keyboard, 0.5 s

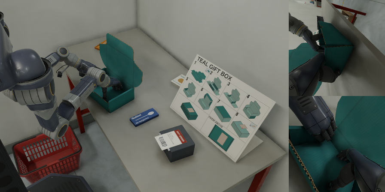R -184 958 1116, 2 100 2, 41 -2 91, 89, tips 15 -6 124, 21 98 125, 3 98 125, -13 100 122, -28 100 105. L -264 946 1242, 49 72 49, -68 -4 73, 4, tips 17 -48 121, 21 -66 124, 4 -67 124, -13 -66 121, -28 -68 109. Base. Camera 1774, 0 66 75, 100 0 0

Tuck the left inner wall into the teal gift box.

R> a1 f9 s1 x1 L> x4 thumb -3 32 21 index 1 -15 5 middle 0 -8 3 ring -1 -4 1 little 0 -1 0
